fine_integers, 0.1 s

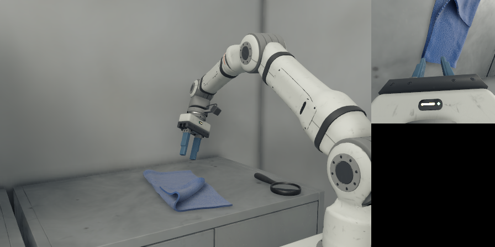R 694 -6 68, -24 40 -89, -20 87 45, 39. Camera -329 601 337, 86 -50 -14, -51 -86 -1
69399,-557,6837,3713,-28505,-6480,3878

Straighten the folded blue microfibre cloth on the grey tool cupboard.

67488,1829,7940,1490,-29104,-5687,3878
